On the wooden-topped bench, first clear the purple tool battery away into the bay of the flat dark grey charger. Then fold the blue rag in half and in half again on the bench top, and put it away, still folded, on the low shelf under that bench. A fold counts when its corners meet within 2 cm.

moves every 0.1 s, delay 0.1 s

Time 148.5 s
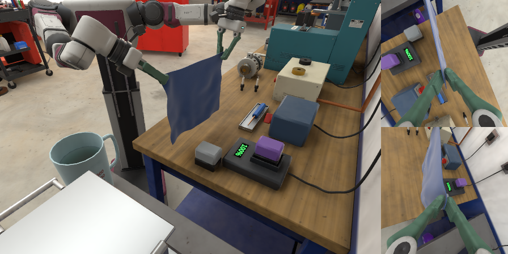C536 R483571403576562518544471415001e399556431 L529571450477596486429493570002e534545510

hold
hold
hold
hold
hold
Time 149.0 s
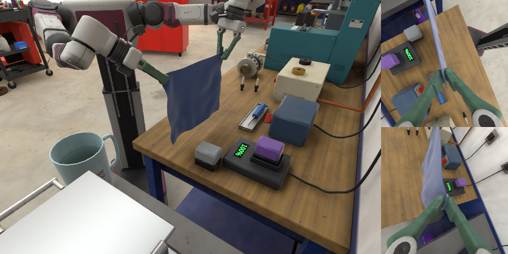C536 R483571403576562518544471415001e399556431 L529571450477596486429493570002e534545510

hold
hold
hold
hold
hold
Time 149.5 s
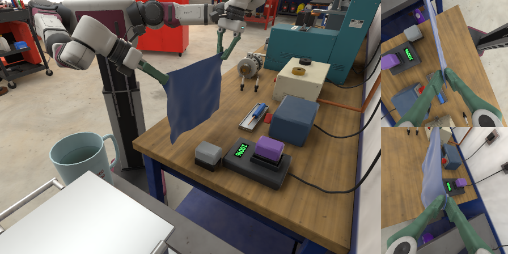C536 R483571403576562518544471415001e399556431 L529571450477596486429493570002e534545510

hold
hold
hold
hold
hold
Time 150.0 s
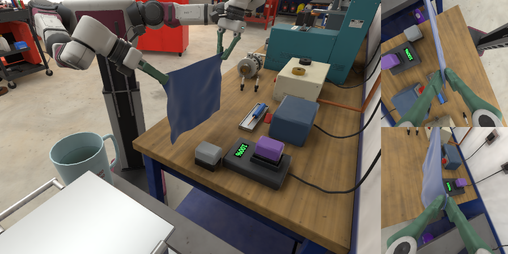C536 R483571403576562518544471415001e399556431 L529571450477596486429493570002e534545510

hold
hold
hold
hold
hold
hold
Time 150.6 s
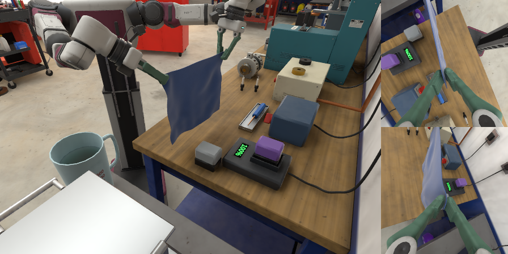C536 R483571403576562518544471415001e399556431 L529571450477596486429493570002e534545510

hold
hold
hold
hold
hold
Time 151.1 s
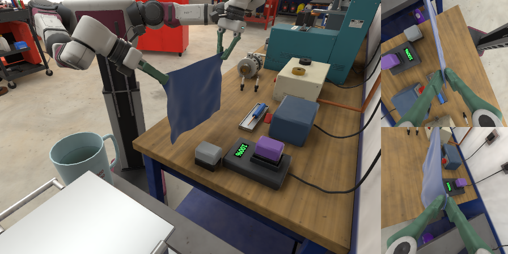C536 R483571403576562518544471415001e399556431 L529571450477596486429493570002e534545510

hold
hold
hold
hold
hold
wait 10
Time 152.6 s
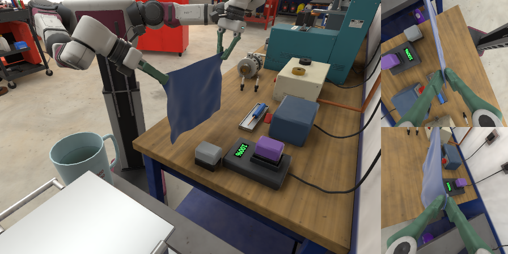C536 R483571403576562518544471415001e399556431 L529571450477596486429493570002e534545510

hold
hold
hold
hold
hold
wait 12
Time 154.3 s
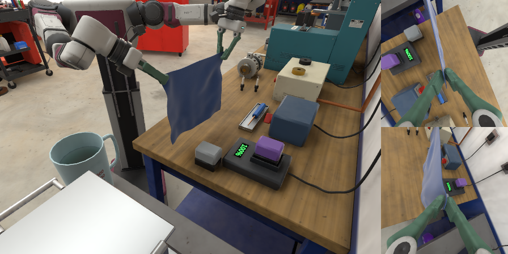C536 R483571403576562518544471415001e399556431 L529571450477596486429493570002e534545510

hold
hold
hold
hold
hold
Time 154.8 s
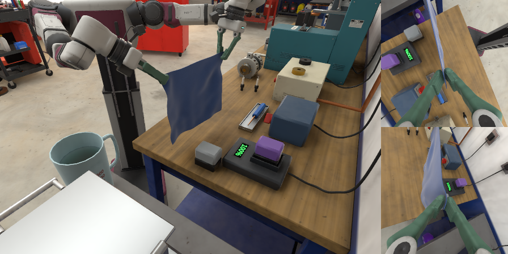C536 R483571403576562518544471415001e399556431 L529571450477596486429493570002e534545510

hold
hold
R500506501500500501500 L500506500501500498500
R501513501500499501500 L500512500502500496500
R501515501501499501500 L500514501503500496500
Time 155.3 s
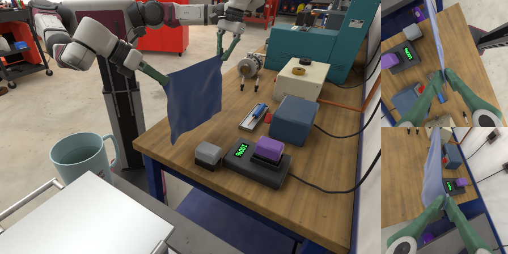C536 R483574403575563519545472415001e400557431 L529574450480597488429494570002e534546510

R501515501 L500514501503500496500
R500516501500499501500 L499514502503500495500
R499516502500499502500 L499514503503500494500
R499515503 L499514503503500494500
R499516504500499501500 L498515504503500495500
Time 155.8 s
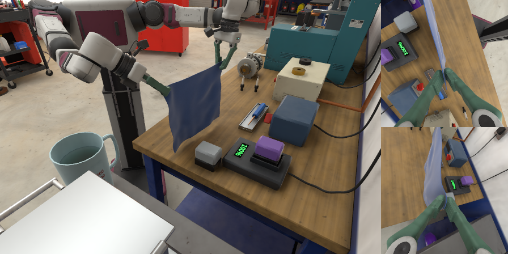C536 R484583404573565520547474416001e400560432 L529582451490599494428497569002e534550510

R496516506501498502500 L495515506503500496500
R492515508502497502500 L492515508503500496500
R488515511503496502500 L488515511503500496500
R485515514503496502500 L485515514504500496500
R483516515503496502500 L483515515504500497500
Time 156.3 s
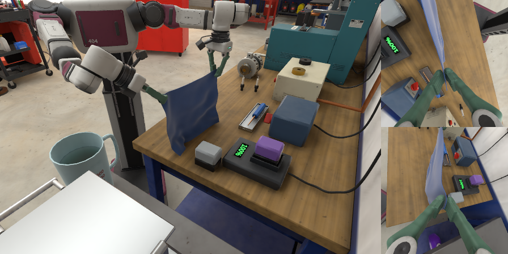C536 R480591408570566526552478417001e399566433 L525590456498600499428499569002e534552512

R482516515503495502500 L482516515503500497500
R483517515504495502500 L483516515502500498500
R485517515505495502500 L485516515
R485517514505495501500 L485517514501500500500
R485516514505495501500 L485516514
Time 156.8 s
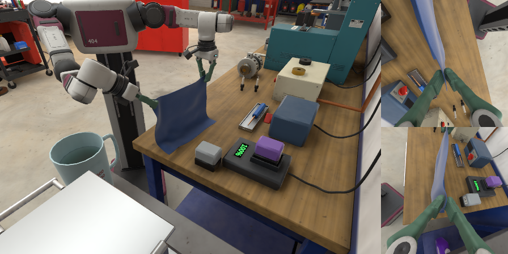C536 R470601418565566538560486421001e394581438 L515601465502600504428499569002e534554518

R486516513504495501500 L486515513501500499500
R486516513504495501500 L486515513
R486515513505496501500 L486515512
R487514512505496500500 L488514512
R489514511504496500500 L489513511
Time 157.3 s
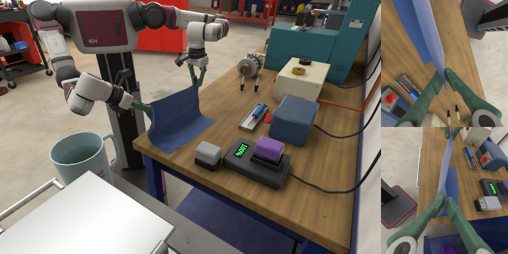C536 R463609424562563547566492425001e391587441 L508609471503600504428499569002e533558521

R489513510504496500500 L489512510
R490512509504496500500 L490511509500500501500
R490511508504497501500 L491511509
R491510508504497500500 L491510508
R492510508503497500500 L492509508
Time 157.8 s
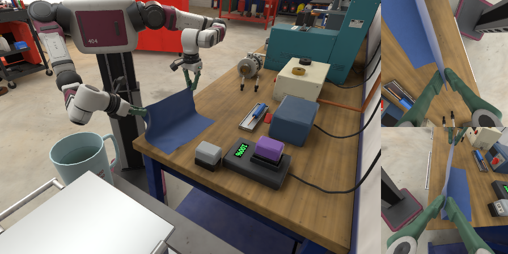C536 R457616430558558557571498429001e388593445 L502616477502600504428499569002e531564525

R493509507503497500500 L493509507
R493508506503497500500 L493508506
R496505504 L496504504499500500500
L498501501
hold
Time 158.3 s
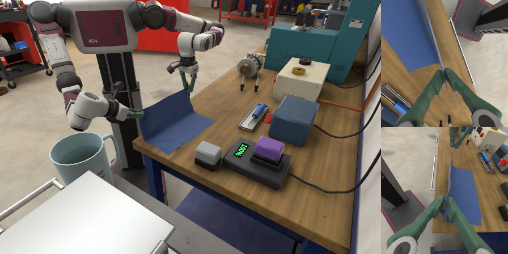C536 R454620432556556561573501432001e387594446 L499619480502600503428499569002e530567527

hold
hold
hold
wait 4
R503501497498501501500 L504501498501500501500
R506502493495502502500 L507503495501499502500
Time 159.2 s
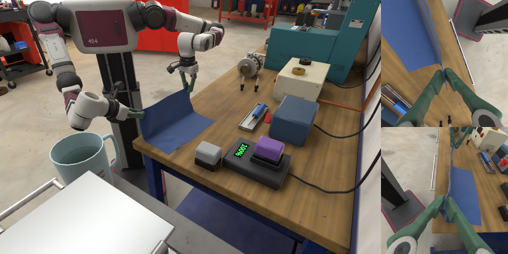C536 R454620432556556561573501432001e387594446 L499619479502600503428499569002e530567527

R509503492494502502500 L508504493501499502500
R510504492494501502500 L509505492501499502500
R510505490494502502500 L510506491501498502500
R510505490493503502500 L510506491500498502500
R511507490493503502500 L511507490500499501500
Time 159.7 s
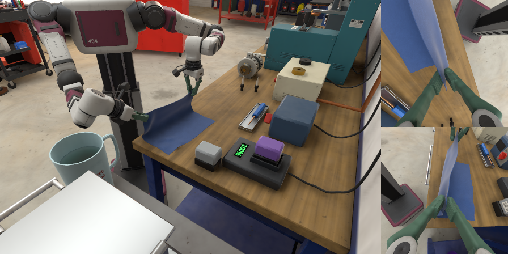C536 R459622428555564553571496430001e390591444 L504622475498600506427494568002e530569526

R512508489494504501500 L512509490
R513510488495505500500 L512512490500499500500
R513512487494505500500 L512513489499499501500
R512513487494505500500 L513514488
R512513488494505499500 L512514489
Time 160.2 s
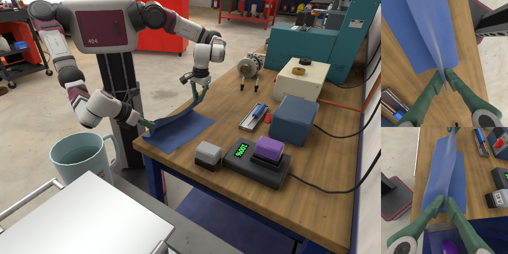C536 R467628421558571540565489425001e393586442 L511628469495600506426492566002e527577523

R512513489495506497500 L511514490499499500500
R511513490496507495500 L510513491
R509512491496508494500 L509512492
R508512492496508494500 L509511493
R508510493497506494500 L507511494499500499500
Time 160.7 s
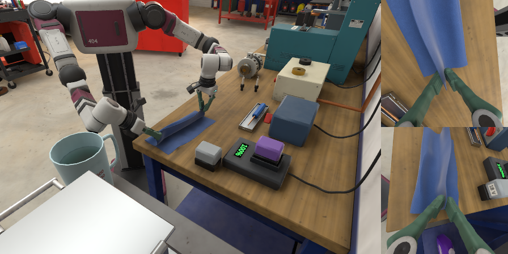C536 R472634416566570527556479420001e394586442 L517635464494600505425492566002e525582521

R507510494497505495500 L506510494
R507509494497505496500 L506509495
R505508495498505497500 L505508496
R503505497 L503505497
hold
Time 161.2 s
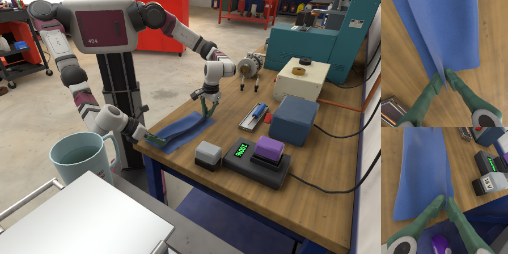C536 R476639412574565517545471416001e395587444 L521641461495600505425493566002e523586518

hold
hold
hold
hold
hold
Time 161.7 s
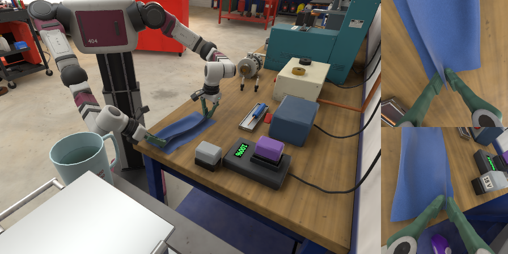C536 R476640412574565516545470416001e395587443 L521641461495600504425493566002e523586518

hold
hold
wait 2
R500500500500500500540 L500500500500499500540
R500500500500500500540 L500500500500499500540
R500501500500500500540 L500500500500500500540
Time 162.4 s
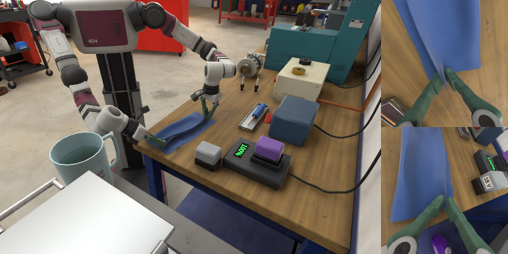C536 R476640412574565516545470416001e395587444 L521641461495600504425493565002e523586518

R500501500500500500540 L500500500500500500540
R500499500500500500539 L500500500500500500540
R500499500 L499500500500500500540
hold
hold
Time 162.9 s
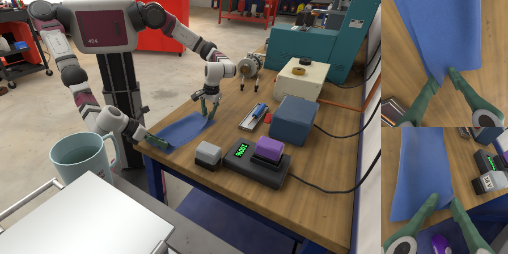C536 R476640412574565516545470416031e395587444 L521641461495600504425493565021e523586518

hold
hold
hold
R499499500 L500499500
R499497500
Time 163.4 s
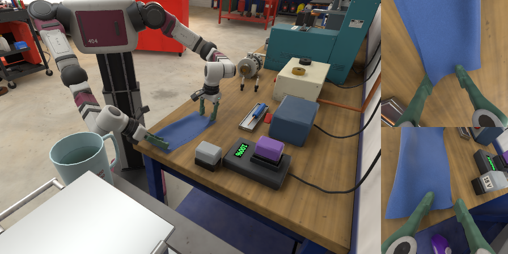C536 R476640412574565516545470416045e395587443 L521641461495600504425493565045e523586518

R500496500 L500499500
R500495500 L500498500
R499491499501499500500 L501493500
R498487499501498502500 L501488500
R497483499501498503500 L502484500
